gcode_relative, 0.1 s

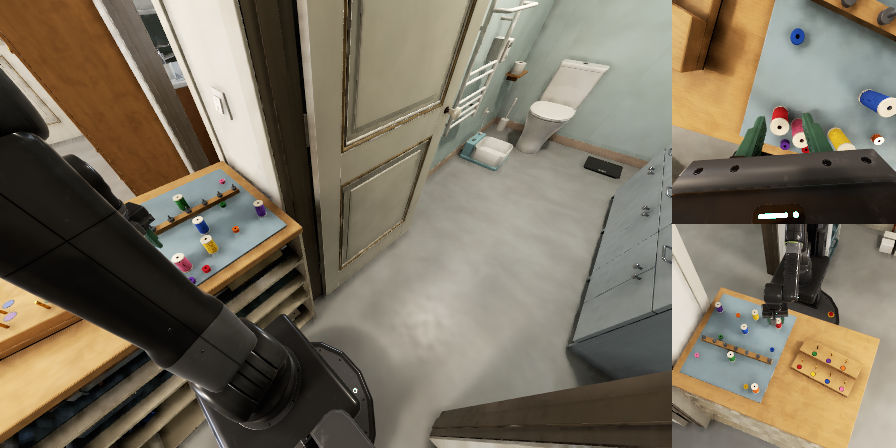R 458 43 97, 0 0 -100, 44 -90 0, 47. Base. Head -45 48. Camera -113 -55 576, 47 -47 -74, -71 -71 0

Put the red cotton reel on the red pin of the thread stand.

G91 G1 X-4.7 Y-0.1 Z-1.2 A0.1 B0.1 C3.6 S46.6
